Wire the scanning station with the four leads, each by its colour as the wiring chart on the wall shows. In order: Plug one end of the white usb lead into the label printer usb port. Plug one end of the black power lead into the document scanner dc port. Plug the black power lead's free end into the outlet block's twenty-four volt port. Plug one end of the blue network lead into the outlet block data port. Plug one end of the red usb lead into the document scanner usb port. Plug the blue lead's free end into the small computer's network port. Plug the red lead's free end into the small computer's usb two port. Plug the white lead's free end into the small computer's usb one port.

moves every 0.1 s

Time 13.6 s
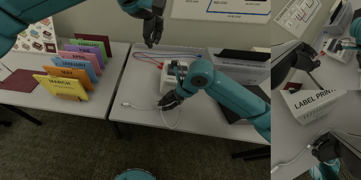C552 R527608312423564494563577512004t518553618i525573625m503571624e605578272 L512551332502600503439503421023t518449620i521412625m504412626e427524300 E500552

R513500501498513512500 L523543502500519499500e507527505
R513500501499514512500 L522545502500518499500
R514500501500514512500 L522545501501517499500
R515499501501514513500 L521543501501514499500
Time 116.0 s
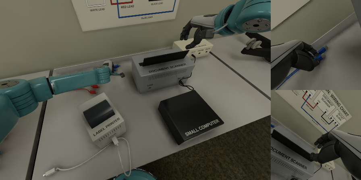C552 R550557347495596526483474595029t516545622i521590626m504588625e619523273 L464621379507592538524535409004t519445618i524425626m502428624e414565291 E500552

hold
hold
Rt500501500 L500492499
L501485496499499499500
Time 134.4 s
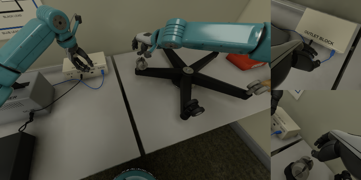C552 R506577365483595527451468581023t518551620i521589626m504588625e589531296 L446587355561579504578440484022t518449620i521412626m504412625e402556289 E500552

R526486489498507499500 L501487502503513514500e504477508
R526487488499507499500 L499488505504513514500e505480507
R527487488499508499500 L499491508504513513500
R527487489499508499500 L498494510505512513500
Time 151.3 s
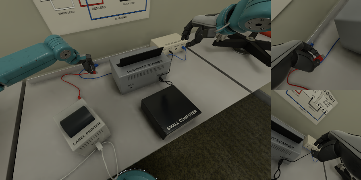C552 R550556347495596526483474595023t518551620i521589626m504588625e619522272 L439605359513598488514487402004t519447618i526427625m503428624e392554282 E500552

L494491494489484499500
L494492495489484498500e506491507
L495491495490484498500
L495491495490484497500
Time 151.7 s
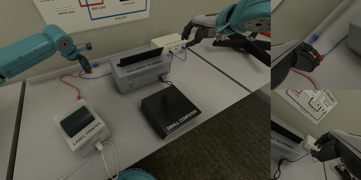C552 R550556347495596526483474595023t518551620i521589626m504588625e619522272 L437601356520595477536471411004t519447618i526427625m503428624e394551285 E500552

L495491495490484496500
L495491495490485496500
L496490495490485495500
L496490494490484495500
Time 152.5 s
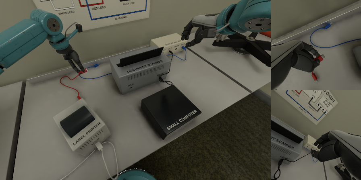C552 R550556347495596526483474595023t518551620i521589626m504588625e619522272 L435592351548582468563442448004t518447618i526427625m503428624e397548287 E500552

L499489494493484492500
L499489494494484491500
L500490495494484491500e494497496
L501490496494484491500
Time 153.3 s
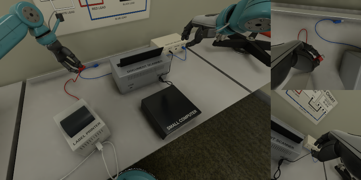C552 R551556347495596526483474595023t518551620i521589626m504588625e619522272 L438583348579560488559420489004t518447618i526427625m503428624e392549283 E500552

L510493500498484490500
L512494501498484490500
L515495503499484489500
L516496504500484489500
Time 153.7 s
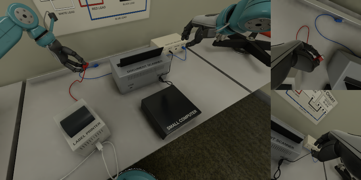C552 R550556347495596526483474595023t518551620i521589626m504588625e619522272 L442580349587549504548413502004t518447618i526427625m503428624e389552280 E500552

L518498505501484489500
L519499506501485490500
L512500504501491493500
hold
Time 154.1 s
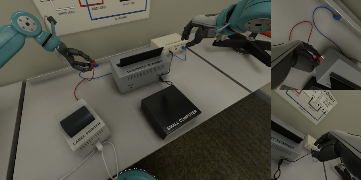C552 R550556347495597526483474595023t518551620i521589626m504588625e619522272 L450578352591534525533406510004t518446618i526427625m503428624e388555278 E500552

L500500500
hold
B500499500
B498494504
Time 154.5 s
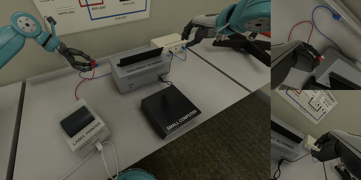C552 R551556347495597526483474595023t518551620i521589626m504588625e619522272 L450578352591534525532406510004t518446618i526427625m503428624e388556278 E500552

B495485510
B492473516
B489462522
B487454528
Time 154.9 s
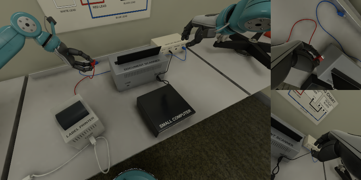C552 R551556347495597526483474595023t518551620i521589626m504588625e617522271 L450578352591534525532406510004t518446618i526427625m503428624e386556280 E500552

B485447533
B484442536
B483439538
B482438539
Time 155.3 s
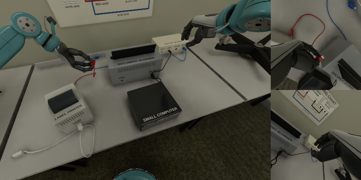C552 R550556347495597526483474595023t518551620i521589626m504588625e617522271 L450578352591534525532406510004t518446618i526427625m503427624e385556281 E500552

B483439538
B484442536
L500500501 B485447533
B487455529
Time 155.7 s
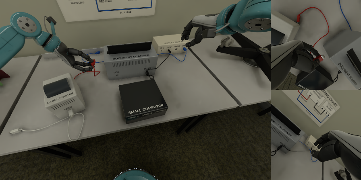C552 R550556347495597526483474595023t518551620i521589626m504588625e617522271 L450578352591534525532406510004t518446618i526427625m503427624e386556280 E500552

B489463523
B492473517
B495484510
B498494504
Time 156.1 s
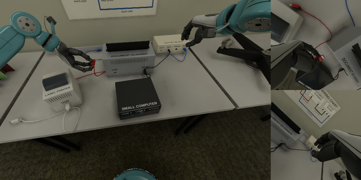C552 R550556347495596526483474595023t518551620i521589626m504588625e619522272 L450578352591534525532406510004t518446618i527427625m503427624e387556278 E500552

hold
hold
hold
hold
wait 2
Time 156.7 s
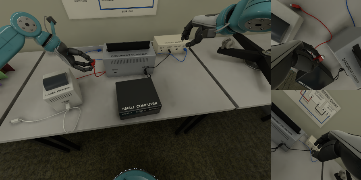C552 R550556347495596526483474595023t518551620i521589626m504588625e619522272 L450578352591534525532406510004t517446617i527427625m502427624e388556278 E500552

hold
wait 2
R491503502499499500500 L502502500
R482506505499497500500 L505505500
R472509509498494500500 L507509500
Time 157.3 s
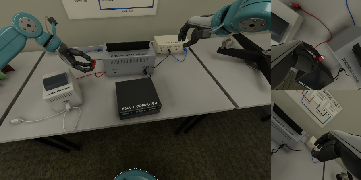C552 R548557347495597525482475595023t518551620i521589626m504588625e617522275 L451579353591534525532406510004t517446617i527427625m502427624e388556278 E500552

R466511512497492499500 L509511501
R460513514496490499500 L512513502
R456514516496488499500e468499527 L514515504
R455514516495486498500e467499525 L516518504t504480487
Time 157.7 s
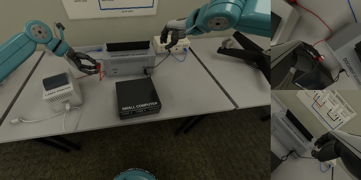C552 R530563353493598518467481592023t518551620i521589626m504588625e606523285 L456585353591534525532406510003t517446617i527427625m502427624e391559279 E500552

R455514516495485498500e463502525 L518520504
R456515517496485498500e461506524 L518522504500499500500t505480487
R456516518496485498500e458508522 L518522504
R457517517496486497500 L517522503t503481487
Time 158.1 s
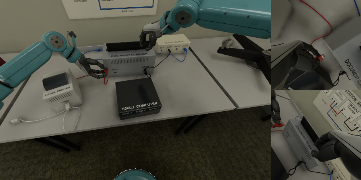C552 R511569360494599509447489584023t518551620i521589626m504588625e589524295 L464594355591534525532406511003t519445617i527426625m503428624e395563282 E500552

R458518515497488498500 L515519503i497516496m501514494
R462518513498490498500 L513518502
R467517512499492499500 L511517502
R474515510499495499500 L510516502
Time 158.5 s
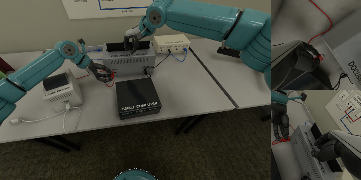C552 R495577366496600504434494575023t518551620i521589626m504588625e570530301 L470602356591534525532406511003t520445617i527426625m502428623e400567283 E500552

R480515507 L508514502
R486514505501499500500 L506513501
R492512503 L504511500
R497507502 L502506500
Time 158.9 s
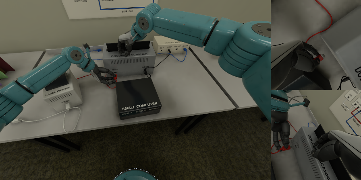C552 R489583368497600504432495574023t518551620i521589626m504588625e562534302 L472607357591534525532406511003t520445617i527426625m502428623e402569283 E500552

L500502500
hold
hold
R500500500
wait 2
L499500500
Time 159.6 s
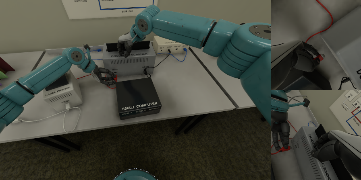C552 R488584368496600504433495574023t518551620i521589626m504588625e562535302 L472608357591534525532406511003t520445617i527426625m502428623e402569283 E500552

hold
hold
hold
R500508500 L499502506503500502500
R500515500 L498504511506501503500
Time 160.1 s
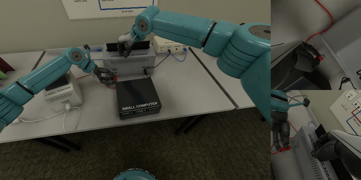C552 R488585368496600504433495574023t518551620i521589626m504588625e562535302 L472608358590534526533406509003t520445617i527426625m502428623e402569284 E500552

R501513500 L499504513505501503500
Ri500500499 L499502511
Ri500499499m500501501
R501508500i501499499m500501502
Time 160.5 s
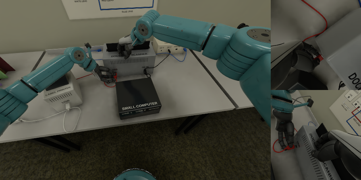C552 R488586369495600506432492573022t518551620i521589625m504588624e563537302 L471609362590536527536407505003t520445617i527426625m502428623e404569285 E500552

Ri501498499 L500500501
Ri500499500
Ri500500501m500502502 L500501501
Ri499501501 L501502502500499502500
Rm500503502 L501502503501499504500
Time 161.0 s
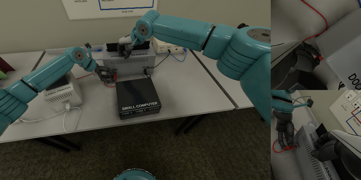C552 R488586369495600506433492573022t518551620i521588625m504587625e563537303 L471609362589536527536407505003t520445617i527426625m502429623e405569286 E500552

Rm500504502 L500501504
Rm499505502 L499501504
L499501505
Rm499506501 L499501505
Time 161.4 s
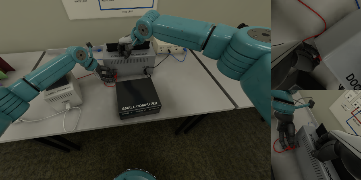C552 R488586369495600506433492573022t518551620i521588625m504588626e563537303 L471610364588538528539408504003t520445617i527426625m502429623e406569287 E500552

Rm499507501 L499501506
Rm499507500 L499500507
hold
hold
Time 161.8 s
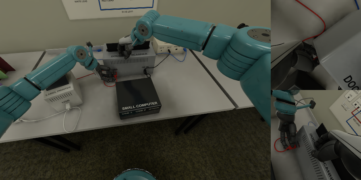C552 R488586369495600506433492573023t518551620i521588625m504589625e563537303 L471610365588539527539408505003t519445617i527426625m502428623e407568287 E500552

Rm500506501
Ri501500500m500505501
Rm501505501 L499500505
Rm501504502 L499500507498500500500
R500509501i501501500 L498499509495500500500
R500510501i500501500m500502502 L498499510495500499500
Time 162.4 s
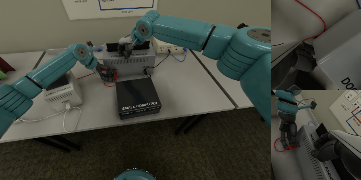C552 R488586369495600506433492574023t518551620i522588625m505589625e563537303 L471610365588540526539408508003t518445617i527426625m502428623e409567289 E500552

Rm499502502 L499499510496500499500
Ri499500500 L499500509
L499500509
hold
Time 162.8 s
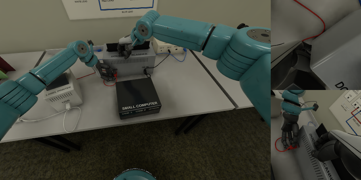C552 R488586369495600506433492573023t518551620i521589625m504588625e563537303 L471609367589540523538408512003t518445617i526426625m501427623e412566291 E500552

Lt505482488
L498500508m502511496
Lt506482488
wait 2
L499500505t507483488
L499500502
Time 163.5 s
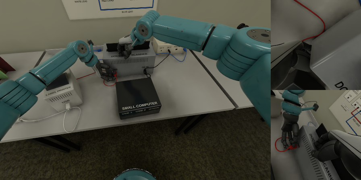C552 R488586369495600506433492573022t518551620i521589625m504587625e563537303 L471609366588540524538409512003t519445617i527426625m501427623e412566291 E500552

Rm500502501 L499500500
L499501499
hold
Rm500503502 L499501500
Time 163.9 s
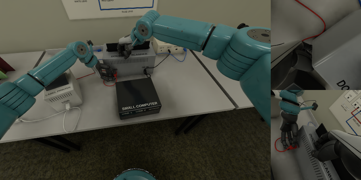C552 R488586369495600506432492573022t518551620i521589625m504587625e563537303 L471609366588540524538408511003t520445617i527426625m502427623e410567290 E500552

hold
L499501500
hold
Lt502483488
Lt496500501i501495500m500492500
Lt491507504i502484500m500489500
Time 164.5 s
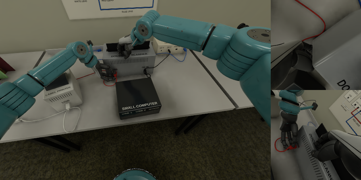C552 R488586369495600506433492573022t518551620i521589625m505587625e563537303 L471609365588540524538408511006t519445617i528424626m502425623e410567289 E500552

Lt490506504m500489500
Rm500502501 Lt491507504i502484499m500488500
Lt500503502i498495500m500490501
Lt505499500i495501500m501495501
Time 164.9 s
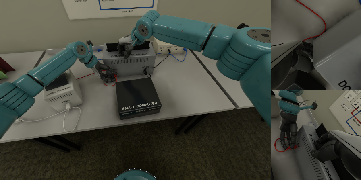C552 R488586369495600506433492573022t518551620i521589625m505587625e563537303 L471609365588540524538408511028t511452622i529407625m502410624e410567289 E500552

Lt507497498i493504500m501500501
Lm501502501
Li497502500
Li498501500
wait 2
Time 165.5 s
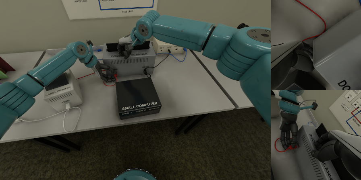C552 R488586369495600506433492573022t518551620i521589625m505587625e563537303 L471609365588540524538408511022t517449620i521412625m504412625e410567289 E500552

Lm501500500
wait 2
L500502502
hold
L500501501
hold
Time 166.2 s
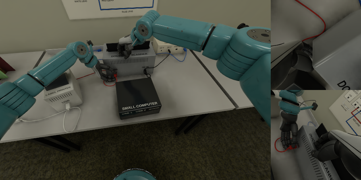C552 R488586369495600506433492573022t518551620i521589625m505587625e563537303 L471609365588540524538408511022t517449620i521412625m504412625e410567290 E500552

R502509499e497499500 L498500500
R503505499 L492494497
R505499498 L485486494
R510494497 L480476494499504502500e483485498
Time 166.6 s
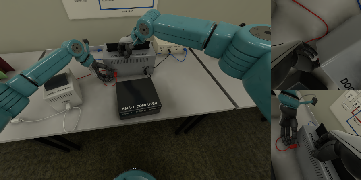C552 R489585368496600505432494573023t518551620i521589625m505589626e564535302 L467605363588540524539408511022t517449620i521412625m504412625e407566288 E500552

R514489496m499500501 L479468494499509504500
R518485494499502500500 L480466495499514506500
R521484492500503500500 L482468497499517507500
R524484492501505501500 L483472499499518508500
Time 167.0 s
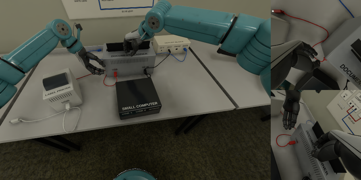C552 R497579365496600505435493576023t518551620i521589625m504589627e572532301 L458591361587549505548413503022t517449620i521412625m504412625e404556290 E500552

R527485491501506502500e531486492 L484476499500518508500
R528486491502507502500 L484479499500518508500
R528487491502508501500 L483481498501518508500
R528488491502509501500 L483483498501518507500
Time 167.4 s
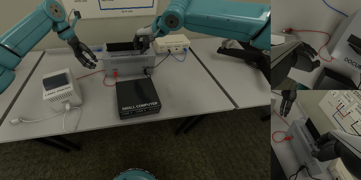C552 R508574362494599509443490581023t518551620i521589625m504589627e585527297 L452584360581557486556418491022t517449620i521412625m504412625e408547294 E500552

R528488490502509502500 L482485498502518508500
R528488490502509502500 L482487499503518508500
R528488490502509501500 L482488499503518507500
R528488490503510501500 L481490498503518507500
